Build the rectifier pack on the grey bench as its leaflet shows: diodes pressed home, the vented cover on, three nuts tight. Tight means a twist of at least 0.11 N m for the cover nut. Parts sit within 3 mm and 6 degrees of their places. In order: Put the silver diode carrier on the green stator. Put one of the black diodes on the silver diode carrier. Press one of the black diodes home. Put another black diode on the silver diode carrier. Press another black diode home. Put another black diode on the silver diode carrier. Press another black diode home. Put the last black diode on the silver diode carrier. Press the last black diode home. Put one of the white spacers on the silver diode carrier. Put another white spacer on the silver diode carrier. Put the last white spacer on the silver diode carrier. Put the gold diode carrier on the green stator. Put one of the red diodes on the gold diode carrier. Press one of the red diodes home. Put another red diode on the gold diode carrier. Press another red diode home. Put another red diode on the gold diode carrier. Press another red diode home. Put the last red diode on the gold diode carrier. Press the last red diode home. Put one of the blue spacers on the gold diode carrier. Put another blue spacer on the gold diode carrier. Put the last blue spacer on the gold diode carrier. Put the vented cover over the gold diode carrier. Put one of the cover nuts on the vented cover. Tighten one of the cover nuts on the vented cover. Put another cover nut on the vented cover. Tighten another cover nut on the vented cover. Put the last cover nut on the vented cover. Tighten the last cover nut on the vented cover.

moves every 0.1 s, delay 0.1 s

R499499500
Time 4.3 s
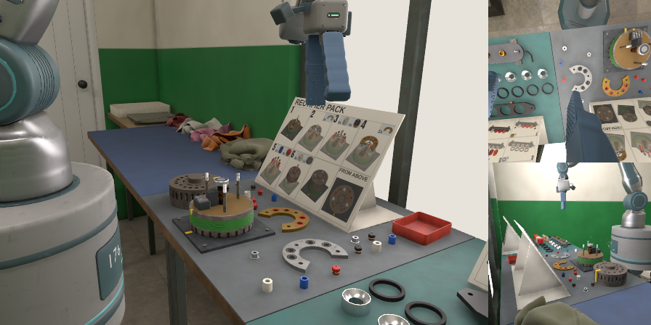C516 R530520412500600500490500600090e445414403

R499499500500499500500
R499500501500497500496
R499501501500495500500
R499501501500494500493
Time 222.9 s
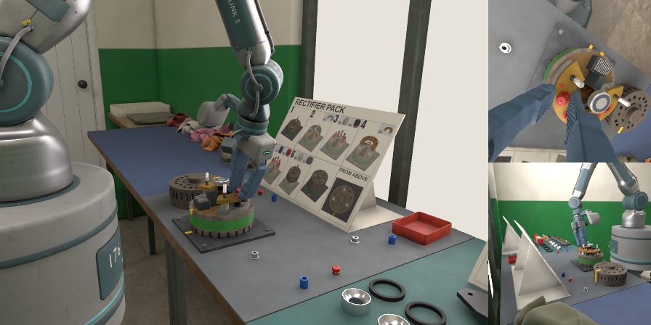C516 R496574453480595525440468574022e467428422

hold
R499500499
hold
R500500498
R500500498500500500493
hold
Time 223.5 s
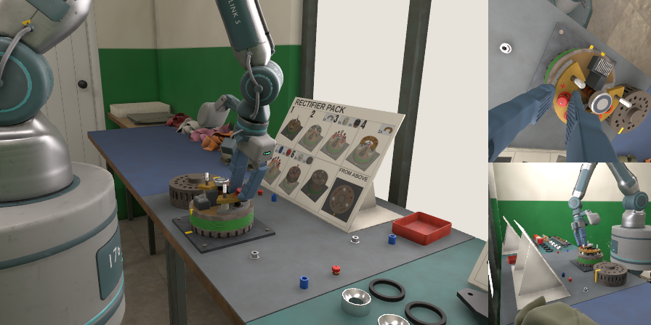C516 R496574453480595525440468574022e468429422

hold
R499499499500500500504
hold
hold
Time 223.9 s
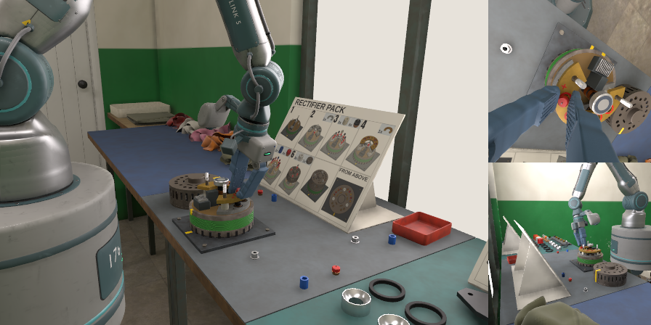C516 R496575453480595525441468574016e468429422

hold
hold
R499499500499500499500
hold
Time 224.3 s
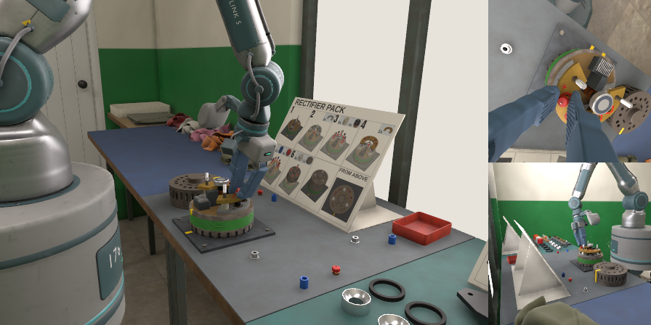C516 R496575453480595524441468574016e468429422

R498499500498499498500
R499499500498498497500
R499499500497498497500
R498499500496498497500
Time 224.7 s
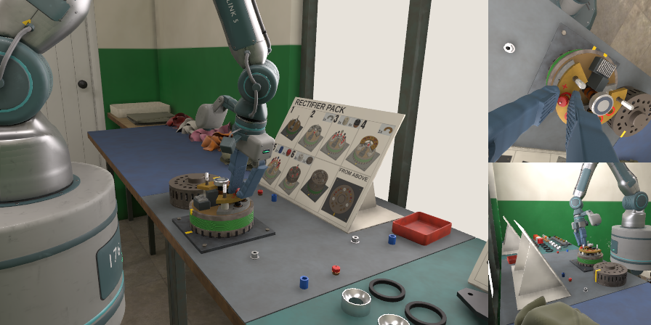C516 R496575453482596521438472574016e467428423

R498499500496498497500
R498500500496498497500
R498500500496498496500
R498500500496498496500
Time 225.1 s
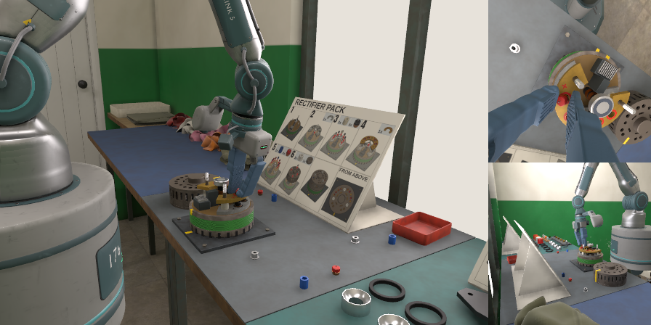C516 R496575453486598515435480573017e464427425

R498499501497498497500
R498500500498498498500
R498500500498499498500
hold
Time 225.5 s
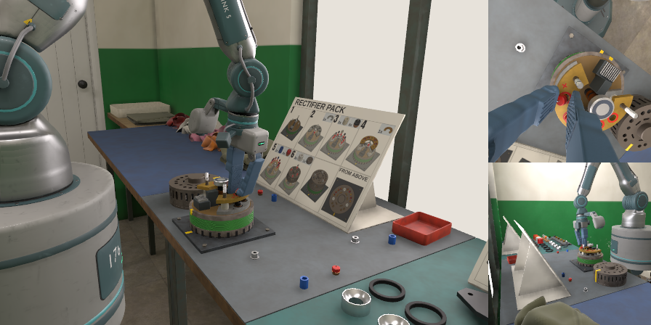C516 R496575453491599510432486572017e462426427

R498500500499499499500
hold
hold
hold
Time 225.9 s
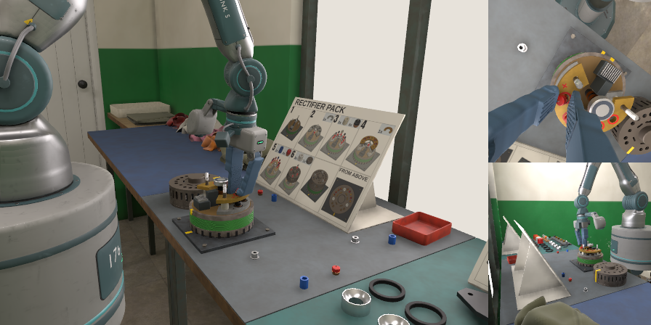C516 R496575453492599508431489572017e462426427

hold
R498499500
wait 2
R498499500
hold
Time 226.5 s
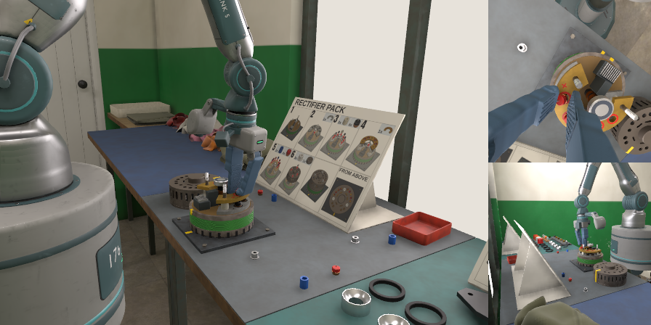C516 R496575453492599508431489572017e461426427

hold
hold
R498499499
hold
